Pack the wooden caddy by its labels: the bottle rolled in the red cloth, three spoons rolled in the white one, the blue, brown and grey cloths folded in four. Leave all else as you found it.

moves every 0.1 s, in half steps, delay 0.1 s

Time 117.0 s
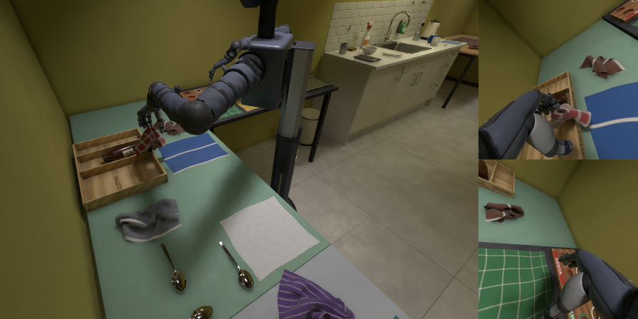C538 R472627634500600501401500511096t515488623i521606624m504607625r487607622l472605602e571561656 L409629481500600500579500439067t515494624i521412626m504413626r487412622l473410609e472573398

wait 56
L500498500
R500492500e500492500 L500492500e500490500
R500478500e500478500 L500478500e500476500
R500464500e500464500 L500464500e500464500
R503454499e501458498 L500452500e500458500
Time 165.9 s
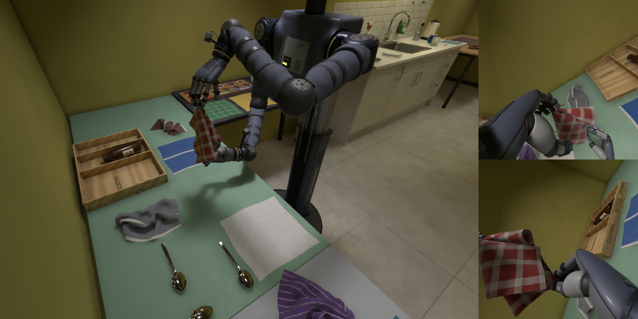C538 R471632432461469413409500541000t514540625i522551626m504551626r488547622l472549609e528625534 L474578438499600500574500568067t515494624i521412626m504413626r487412622l473411609e537556393

Rm500494497
Rt503521492
hold
hold
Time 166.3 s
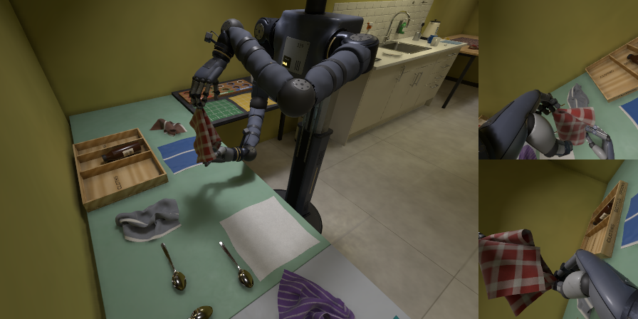C538 R471632432461469413409500541000t513541625i520551626m504551626r488547622l472549609e528625534 L474578438499600500574500568067t515494624i521412626m504413626r487412622l473411609e537556393

hold
hold
hold
hold
hold
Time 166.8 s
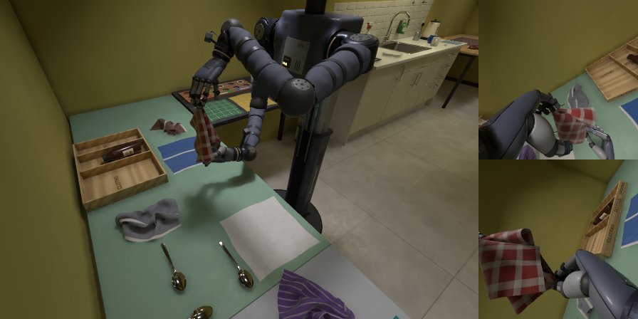C538 R471632432461469413409500541000t513541625i520551626m503551626r488547622l472549609e528625534 L474578438499600500574500568067t515494624i521412626m504413626r487412622l473411609e537556393

hold
hold
hold
hold
R498496504504496502500 L504498497500502500500e505492494
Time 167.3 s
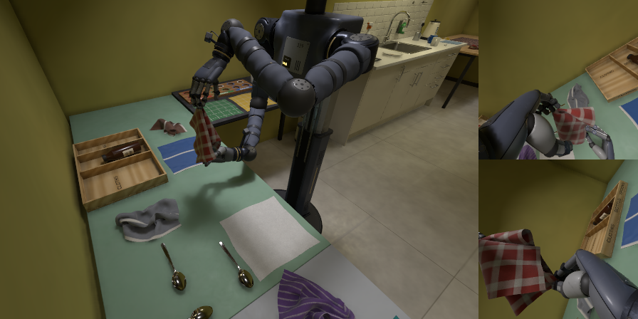C538 R471632432461469413409500541000t513541625i520551626m503551626r488547622l472549609e528625534 L474578438499600500574500568067t515494624i521412626m504413626r487412622l473411609e537556393

R496492507506490505500 L508496493500504500500e512484486
R494488511510482507500 L515496488500506500500e521482477
R494484512512478511500 L519496485500508500500e525484474
R493484514512476511500 L519494485498508499500e525484474
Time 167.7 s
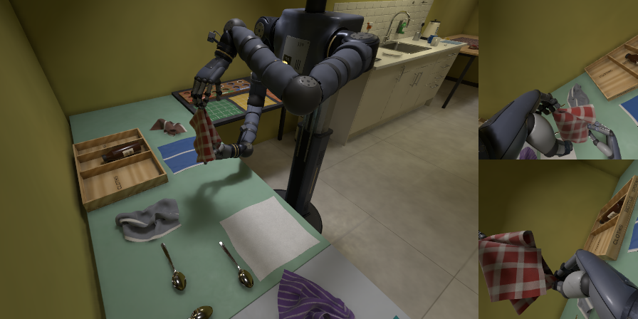C538 R471630434473474407405492530000t513541625i520551626m503551626r488547622l472549609e523624543 L477577436499600500577501564067t515494624i521412626m504413626r487412622l473411609e541553389

R491484513515474510500 L519494485500508500500e523482478
R493482514515474510500e452490554 L517494484500508500500e526482475
R494482512514476512500 L517496484501508498500e528484476
R494482512516478513500 L517496484501508498500e526482480
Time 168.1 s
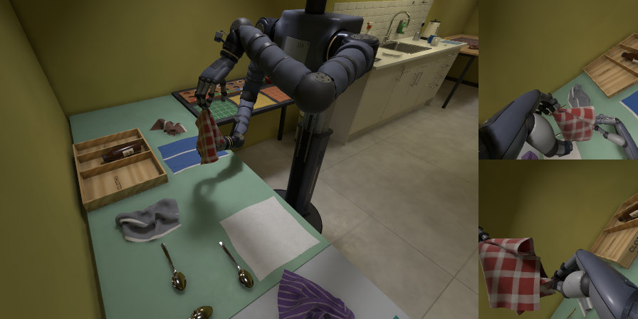C538 R470626437493483402402482510000t513542625i520551626m503551626r488547622l472549609e513622554 L481576433500600500580500559067t515494624i521412626m504413626r487412622l473411609e547549384

R492484511518482514500 L516498486500508500500e525486482
R493484510519482515500 L516496486500508500500e529484479
R494484511519482515500 L516496486500508500500e527482483
R494482511519482515500 L515498488500508500500
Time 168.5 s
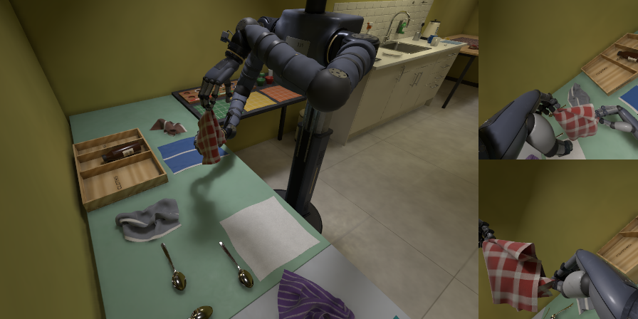C538 R469624439509498400404471492000t513542625i520551626m503551626r488547622l472549609e505618563 L485576429500600500584500554067t515494624i521412626m504413626r487412622l473411609e553545380

R493482510519482515500 L515498488500508500500
R493484510519482515500 L515498485500508500500
R494484511519484515500 L514500487500508500500
R495484509521486516500 L515502488500508500500
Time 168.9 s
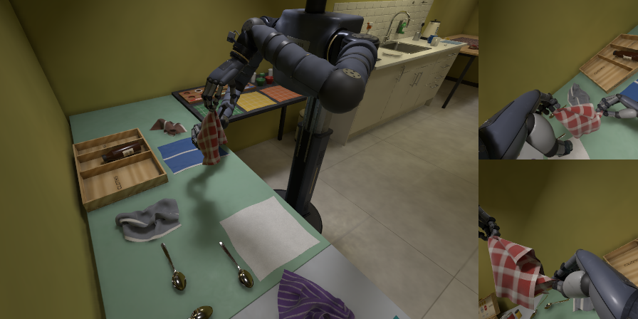C538 R468620441522517404411463473000t513542625i520551626m503551626r488547622l472549609e498613569 L488575426500600500588500548067t515494624i521412626m504413626r487412622l473411609e558546377

R495482509521488516500 L515502488500506500500
R496480507521488516500 L514502490500506500500
R498482508523488517500 L514502490500508500500
R497482510523488517500 L514504490500508500500
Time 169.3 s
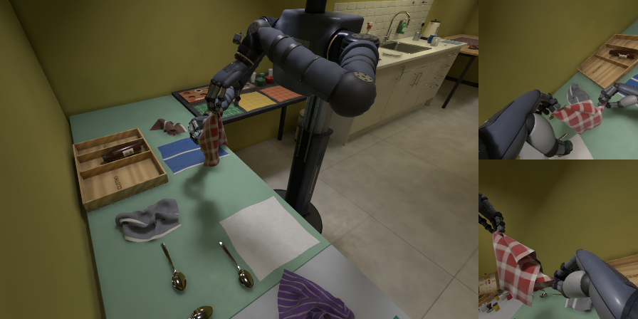C538 R467617443527533410418458460000t513542625i520551626m503551626r488547622l472549609e501614571 L491576424500600500590500544067t515494624i521412626m504413626r487412622l473411609e564546374

R497482510523488517500 L514506490500508500500
R495482509523490517500 L513508489500508500500
R495482509523492517500 L512508490500508500500m500500499
R497482510523492517500 L512508490500508500500
